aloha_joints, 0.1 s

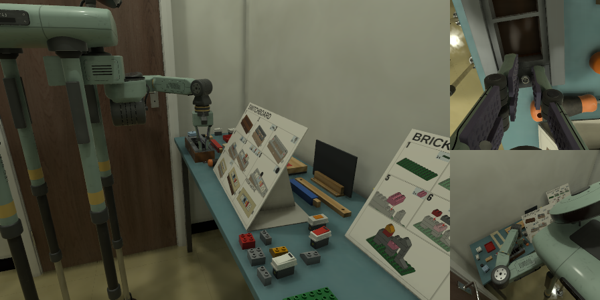R joints -91 98 82 141 79 88 49, 511 105 828, 0 0 -100, 99 -15 0, 14. Torso joints 601. Base. Camera 255 -994 1184, 29 90 -32, 95 -31 -1
[-1.596, 1.717, 1.438, 2.454, 1.375, 1.542, 0.859, 0.12, 0.601, 0.000, 0.000, 0.000]

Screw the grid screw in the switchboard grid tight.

[-1.582, 1.678, 1.432, 2.449, 1.396, 1.577, 1.323, 0.00, 0.601, 0.000, 0.000, 0.000]
